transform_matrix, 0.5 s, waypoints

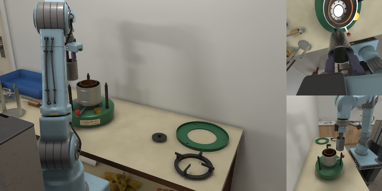R 430 262 304, 1 0 -100, -8 -100 0, 29. Camera -472 -569 668, 81 41 -41, 46 -89 1
matrix: 0.997 -0.077 0.006 0.430 -0.077 -0.997 -0.002 0.262 0.006 0.001 -1.000 0.304; gripper: 0.029

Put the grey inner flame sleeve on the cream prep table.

matrix: 0.997 -0.076 0.003 0.340 -0.076 -0.997 -0.003 0.293 0.004 0.003 -1.000 0.247; gripper: 0.033
